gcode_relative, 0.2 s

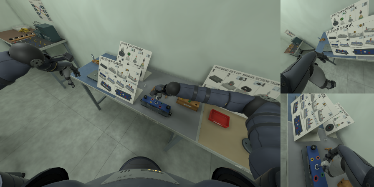R 548 -126 144, 3 0 -100, 97 25 3, 11, tips 15 32 124, 24 58 125, 6 59 125, -10 43 56, -22 42 51. L 518 360 333, 0 0 -100, -99 -17 0, 73, tips 15 -3 125, 24 -91 126, 6 -91 126, -10 -40 66, -21 -39 59. Base. Head 0 50. Camera 127 0 679, 64 0 -77, 0 -100 0

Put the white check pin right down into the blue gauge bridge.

T1 G91 G1 X0.0 Y0.1 Z-1.4 A0.0 B0.5 C0.0 S0.0
